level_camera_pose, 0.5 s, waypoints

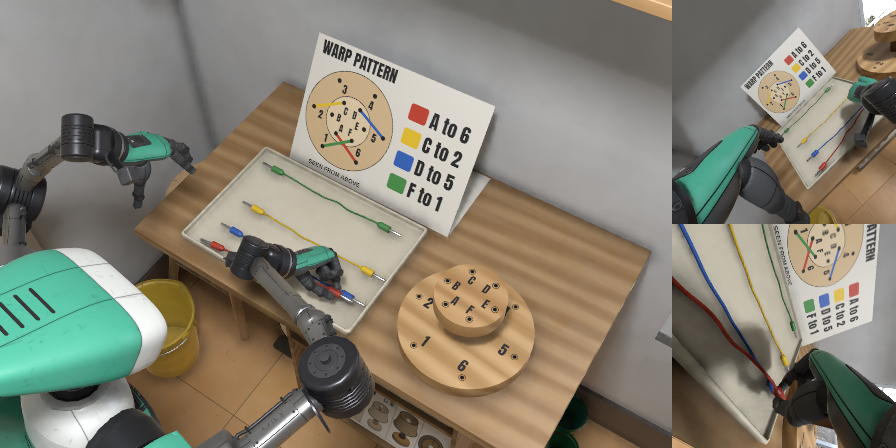R -68 1305 803, 49 82 -32, 53 1 85, 2, tips 15 35 124, 16 59 125, 7 45 63, -10 43 56, -22 42 51. L -366 1082 899, 0 100 0, -72 0 -69, 96, tips 15 12 123, 21 -106 124, 4 -106 125, -13 -107 122, -28 -104 102. Base. Camera 1356, -4 80 59, 100 5 0
R483826451549582468553501585002t500500500i500500500m500500500r500500500l500500500 L408770475500600500428500431096t500500500i500500500m500500500r500500500l500500500 B500500500

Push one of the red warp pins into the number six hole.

R489825455534592481545502589000t502513496i502488496
